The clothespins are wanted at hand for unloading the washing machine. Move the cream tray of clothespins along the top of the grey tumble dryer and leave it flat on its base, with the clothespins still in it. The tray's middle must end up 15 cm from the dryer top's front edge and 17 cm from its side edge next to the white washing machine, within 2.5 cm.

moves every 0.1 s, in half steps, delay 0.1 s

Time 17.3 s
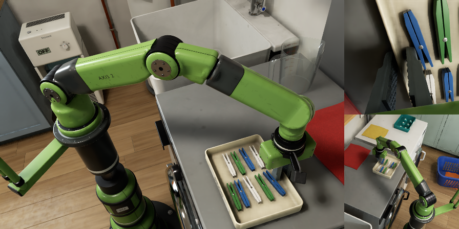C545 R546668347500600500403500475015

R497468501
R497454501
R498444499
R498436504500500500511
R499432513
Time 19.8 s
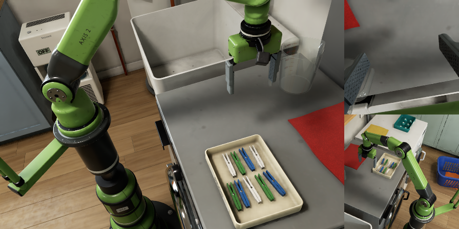C545 R535626392500600500403500475104

hold
hold
hold
hold
hold
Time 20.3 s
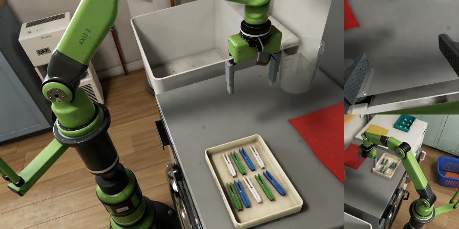C545 R535626392500600500403500475104

done
